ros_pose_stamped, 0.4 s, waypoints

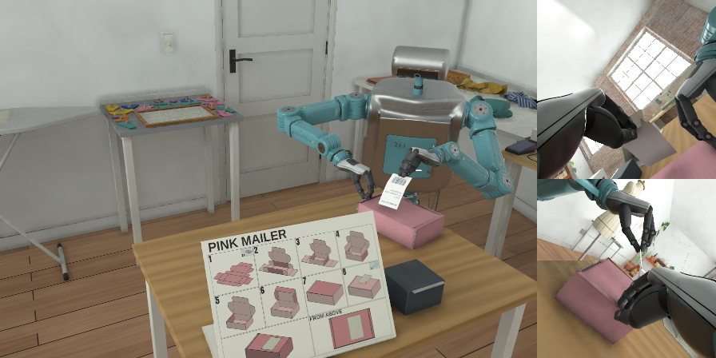R 595 -149 84, 25 33 -91, 55 72 42, 8, tips 15 35 125, 21 58 125, 4 58 125. L 621 -40 186, 65 -50 -57, -45 35 -82, 0, tips 15 -39 124, 20 -48 125, 4 -51 125. Base. Camera 2124 -117 801, -89 -22 -41, -24 97 1
right_pose: {position: {x: 0.5949, y: -0.1495, z: 0.0837}, orientation: {x: 0.312, y: 0.926, z: 0.202, w: 0.068}}
right_gripper: {position: 0.0079}
right_thumb: {thumb_x: 0.0154, thumb_y: 0.0353, thumb_z: 0.1246}
right_index: {index_x: 0.0214, index_y: 0.0581, index_z: 0.1251}
right_middle: {middle_x: 0.0042, middle_y: 0.0583, middle_z: 0.1246}
left_pose: {position: {x: 0.6211, y: -0.0402, z: 0.1862}, orientation: {x: -0.391, y: 0.796, z: -0.414, w: 0.206}}
left_gripper: {position: 0.0000}
left_thumb: {thumb_x: 0.0146, thumb_y: -0.0390, thumb_z: 0.1238}
left_index: {index_x: 0.0201, index_y: -0.0482, index_z: 0.1249}
left_middle: {middle_x: 0.0038, middle_y: -0.0510, middle_z: 0.1252}
base: {forward: 0.0000, left: 0.0000, turn_left: 0.000}

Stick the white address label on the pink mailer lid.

right_pose: {position: {x: 0.5949, y: -0.1506, z: 0.0778}, orientation: {x: 0.312, y: 0.927, z: 0.199, w: 0.066}}
right_gripper: {position: 0.0080}
right_thumb: {thumb_x: 0.0153, thumb_y: 0.0354, thumb_z: 0.1247}
right_index: {index_x: 0.0217, index_y: 0.0584, index_z: 0.1253}
right_middle: {middle_x: 0.0041, middle_y: 0.0586, middle_z: 0.1256}
left_pose: {position: {x: 0.6214, y: -0.0410, z: 0.1855}, orientation: {x: -0.391, y: 0.796, z: -0.414, w: 0.206}}
left_gripper: {position: 0.0003}
left_thumb: {thumb_x: 0.0197, thumb_y: -0.0568, thumb_z: 0.1169}
left_index: {index_x: 0.0199, index_y: -0.0360, index_z: 0.1188}
left_middle: {middle_x: 0.0043, middle_y: -0.0459, middle_z: 0.1228}
base: {forward: 0.0001, left: 0.0001, turn_left: 0.000}
